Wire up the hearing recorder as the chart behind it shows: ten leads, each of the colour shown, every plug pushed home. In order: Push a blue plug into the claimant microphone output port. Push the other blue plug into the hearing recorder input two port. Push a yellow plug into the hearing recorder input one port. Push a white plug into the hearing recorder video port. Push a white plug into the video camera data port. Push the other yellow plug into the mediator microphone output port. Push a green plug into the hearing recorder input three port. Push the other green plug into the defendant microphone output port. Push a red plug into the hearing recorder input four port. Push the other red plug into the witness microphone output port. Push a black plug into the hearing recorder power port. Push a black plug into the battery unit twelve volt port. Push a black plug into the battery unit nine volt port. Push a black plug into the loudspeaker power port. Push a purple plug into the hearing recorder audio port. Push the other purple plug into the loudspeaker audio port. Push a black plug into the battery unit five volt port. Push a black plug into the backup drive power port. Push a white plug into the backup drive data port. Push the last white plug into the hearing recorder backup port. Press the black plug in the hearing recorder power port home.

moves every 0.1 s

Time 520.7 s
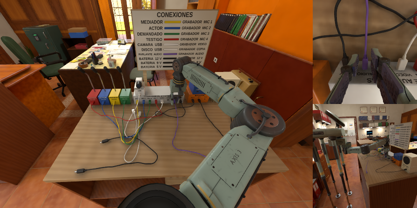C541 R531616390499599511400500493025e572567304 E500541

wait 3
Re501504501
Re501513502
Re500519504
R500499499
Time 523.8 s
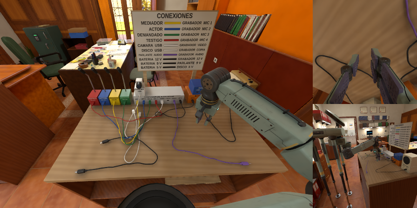C541 R561610343514598511429502571025e591568257 E500541

R514501477500512500500e500492474
R515500477500513499500e498483472
R515501477500513499500e496482472
R515502478500512500500
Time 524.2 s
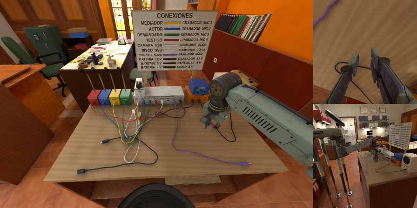C541 R567610334516598509443502582025e590563246 E500541

R515501477501512500500
R514500478501512499500
R515501478500513499500
R515501478500513499500e496497478
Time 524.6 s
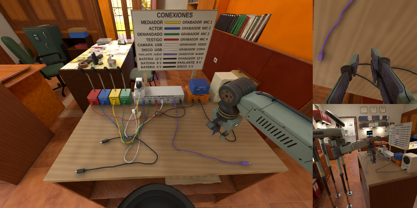C541 R573610324518598507459502591025e589563235 E500541

R516501477500513499500
R515501477500512499500
R515501477500512500500
R515500479501512500500
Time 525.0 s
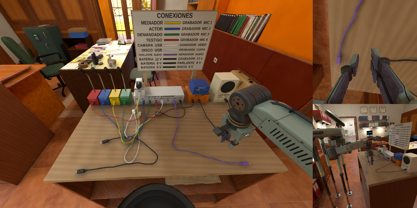C541 R579611315520598504476501597025e587563225 E500541

R514500479501512499500e493498479
R514501479500512499500
R513501479500512499500
R512502481500511499500
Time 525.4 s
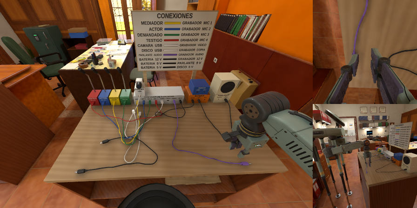C541 R585612306522598501493500600025e584564217 E500541

R509501485500508499500
R507501488500506500500
R505501492500504500500e499507494
R503500496
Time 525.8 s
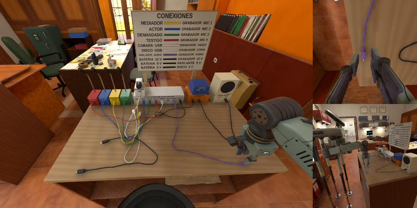C541 R588612301522598499503500600025e583565212 E500541

R501500499500501500500
hold
hold
R501502500e502508501
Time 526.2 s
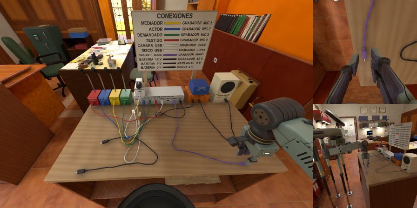C541 R589612301522598499504500600025e583566212 E500541

R502504500e503514501
R503507500500499500500e503517501
R503510500500498499500e503518500
R503515499500498499500
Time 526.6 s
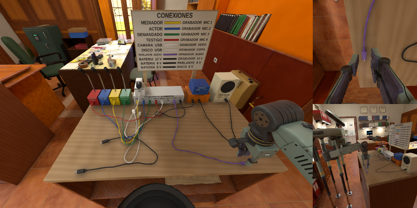C541 R590615301522597500502500600025e584572212 E500541

R502518499
R501517499500499500500e500515499
R500512500
R500509500e501512501
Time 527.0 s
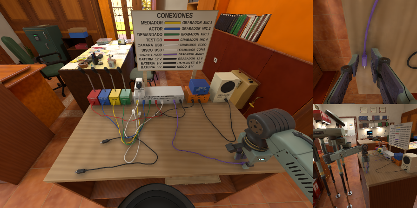C541 R590621300523597500501500600025e584578212 E500541

R500505500
R500503500
hold
hold
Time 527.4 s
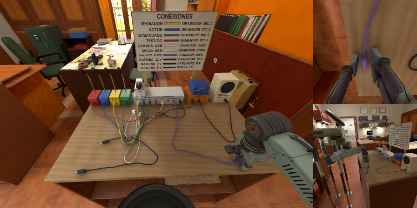C541 R590624300523597500501500600025e584581212 E500541

R500501500500500500481
hold
hold
hold
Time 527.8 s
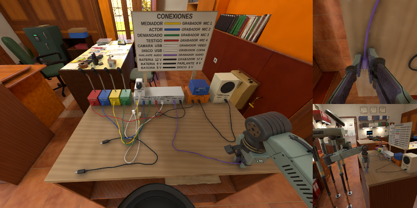C541 R590624300523597500501499600012e584581212 E500541

hold
hold
hold
hold
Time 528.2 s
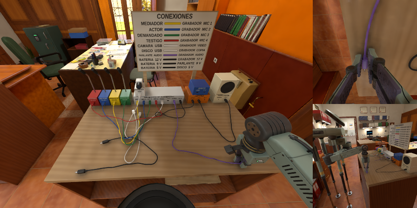C541 R590624300523597500501500600011e584581212 E500541

hold
hold
R500496501e500492502
R500492504e501484503
R500486507e500474505
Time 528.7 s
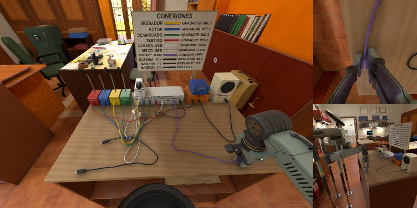C541 R590622301523597500501500600011e584577212 E500541

R501482509500498500500e499468507
R502481514500495500500e499468510
R503484520500492500500
R504492522500489500500
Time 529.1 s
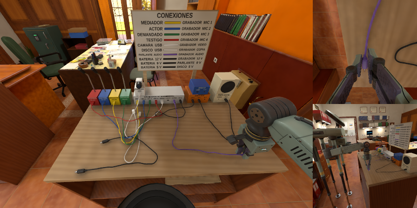C541 R591614307523597501494500600011e585565217 E500541

R504496522500486500500e506499515
R505499521501486500500
R505498521501486500500
R505499522500486500500
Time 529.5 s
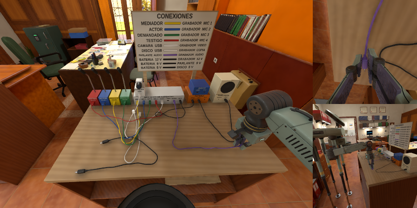C541 R593614316522597506475500597011e587566223 E500541

R505499523500486500500
R506500523500486500500
R506499522501486499500e503501514
R506499522501486499500
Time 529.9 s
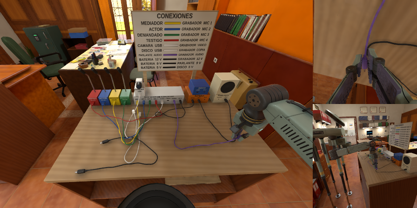C541 R595613325520598510456500590011e589567230 E500541

R505499523501486499500
R505499523500487500500
R505500522500487500500
R505500522500486500500
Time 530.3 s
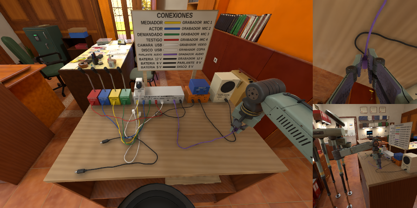C541 R597612335518597513439500579011e591568237 E500541

R505499522501486500500e502500516
R505499522501486500500
R505499523501486499500
R505500523500486499500
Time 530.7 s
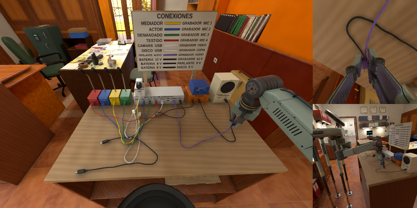C541 R599613344515597517424500565011e591570244 E500541

R504500523500486500500
R503500523501487500500
R503501524501487499500
R504501525501486499500
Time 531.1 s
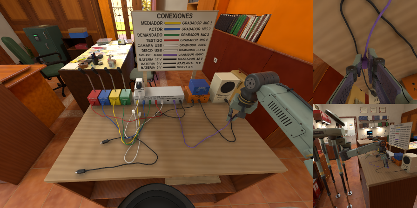C541 R601613354511597520413500549011e592572253 E500541

R505502525501486500500
R506502523501487500500
R506502523501487499500
R505502523501487499500
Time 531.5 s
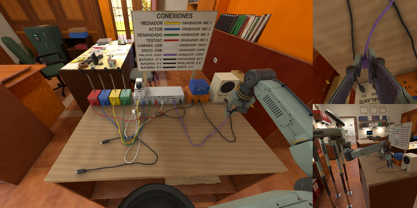C541 R603614364507597523405499531011e591574262 E500541

R504502524501487499500
R504503524501487499500
R504503523501488499500
R505503520501489500500
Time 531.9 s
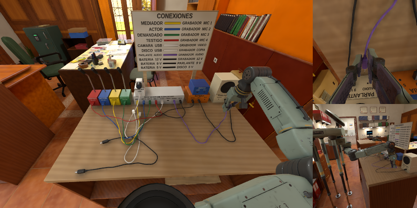C541 R605615374503597524401500513011e589575272 E500541

R505502518501490500500
R504501517501491499500
R503501517501492499500
R502502516501494499500
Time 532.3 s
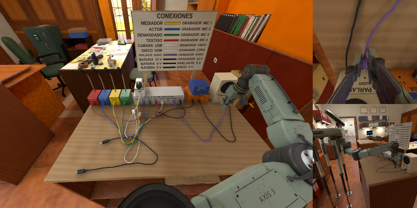C541 R607616381500597525400500499011e587576280 E500541

R501503515500496500500
R500503513
R500502511
R500501508
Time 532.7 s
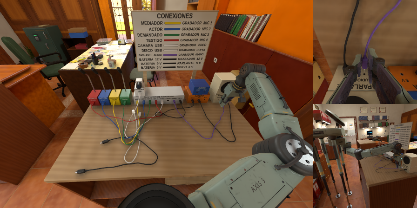C541 R607617387498597525400500495011e584576286 E500541

R500501505501500499500
hold
hold
R500500500
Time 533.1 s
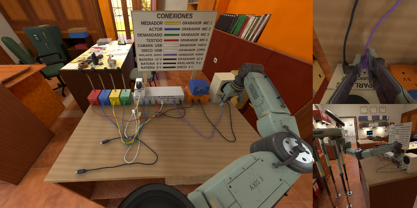C541 R607617388499597526400501495011e584577287 E500541

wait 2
R500500501500500501500
R500499502500499502500
hold
R501500501499499501500
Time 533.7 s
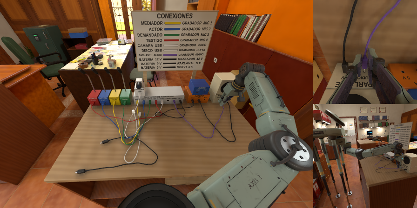C541 R607617389497597526400499494011e583577288 E500541

hold
hold
hold
R500499501501501500500
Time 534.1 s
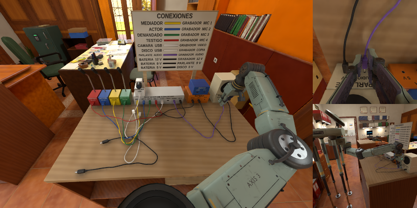C541 R607617389497597525400498494011e583576289 E500541

R499499501
R499500501e500497498
R500501501
R501500501
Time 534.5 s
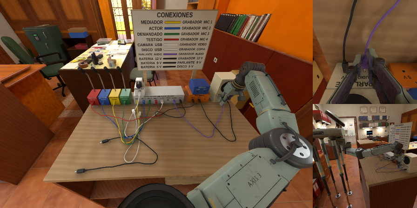C541 R607616389497597526400498495011e583575289 E500541

R500499502
R500499503
hold
R499500503
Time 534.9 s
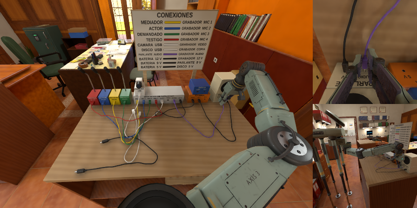C541 R607616390496597525400498494011e582575290 E500541

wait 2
R500499501
hold
R500499501
R499499502
R499499504
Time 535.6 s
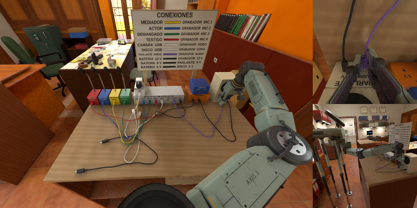C541 R607616390497597525400498494011e582575290 E500541

R499500506
R500500507
R499500507
R499500508
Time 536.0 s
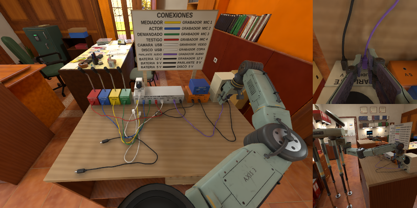C541 R607616392496597525400498494011e581574293 E500541

R499500509
R500500507
R500500506
hold
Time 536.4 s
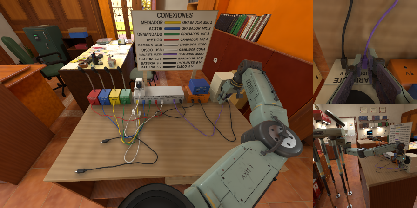C541 R607616393496597524400498494011e580574295 E500541

R499500507
hold
hold
R500501506
R500501505
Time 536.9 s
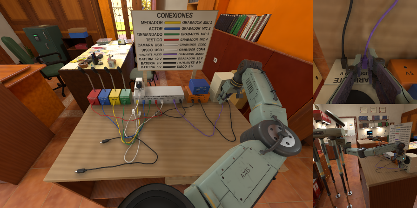C541 R607616393496597524400498494011e579574295 E500541

R500501503
R500501502
R500501501
R500501500
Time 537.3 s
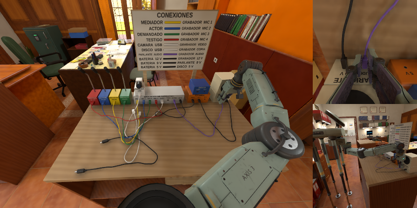C541 R607616393497597525400498494011e580574294 E500541

hold
hold
R500500500500500500515
hold
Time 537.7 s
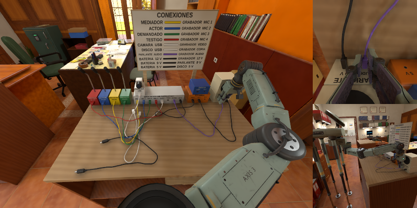C541 R607616393497597525400498494013e580575293 E500541

hold
hold
hold
hold
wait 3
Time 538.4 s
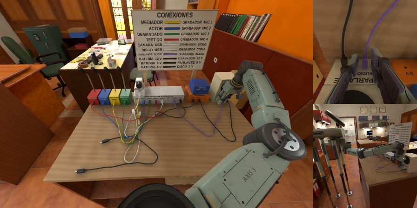C541 R607616392497597525400498494026e580575293 E500541

R500498498
R500494495
R501487491
R499482489
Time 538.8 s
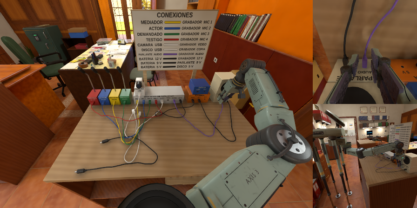C541 R607613390497597525400498494026e581574291 E500541

R494481484500498500500e508490482
R486484481500495500500
R476490479500493500500
R468497480500491500500
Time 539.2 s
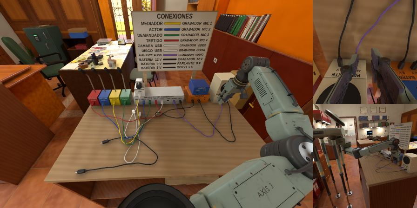C541 R600608382496597526401499487026e585572282 E500541

R464501482500490500500e508504478
R461502482499490500500
R462502482499490500500
R462501481499490501500
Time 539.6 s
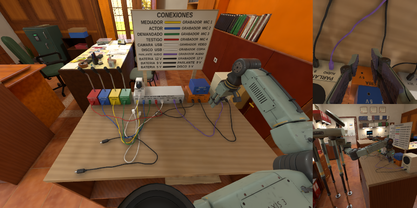C541 R584608374493597525404500473026e588573273 E500541

R462501480499490501500e504503485
R463501481499490501500
R462501481500490500500
R462500481500490500500e503502490
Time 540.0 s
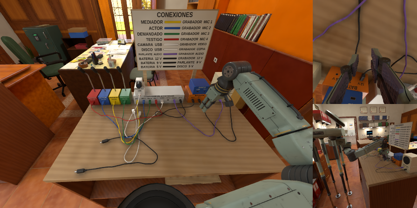C541 R569608366491597524408501460026e590575267 E500541

R461500480499489501500
R462501480499489501500
R462503479499490500500e501503494
R462501479499490500500
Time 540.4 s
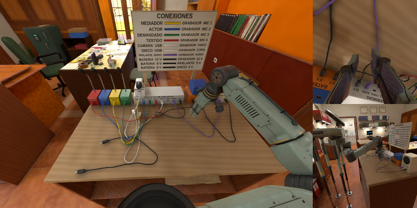C541 R553609357488597521415501447026e591577264 E500541

R462501479499490500500
R464501481500490501500e500501499
R465502482500490501500
R465501482499490500500
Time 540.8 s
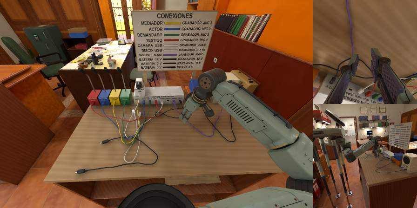C541 R538610349485597519423501436026e591577263 E500541

R464501481499490500500e499499505
R464501481499490500500
R463501480500490500500
R464500481500490500500
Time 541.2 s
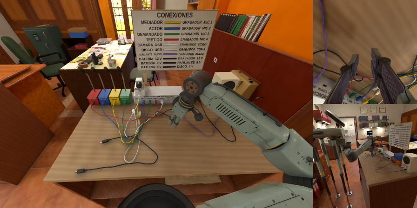C541 R523609341483597517433502426026e590576266 E500541

R463501481499490501500e497497512
R462502481499490501500
R461502480499490500500
R462501481500490500500
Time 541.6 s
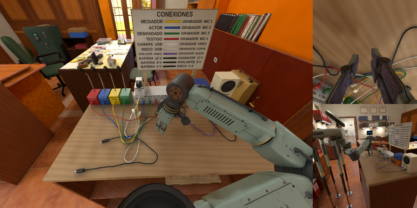C541 R507609333482597514444501417026e589574272 E500541

R463501481500490500500e493493521
R463501480499490500500
R463500480499490500500
R462500480500490501500e488491528
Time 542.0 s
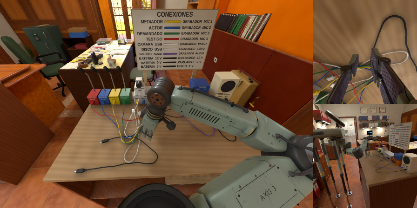C541 R491609325480597510457501410026e585571282 E500541

R462500480500490501500
R464500481499490500500
R464501481499490500500
R463501481500490500500e477487532
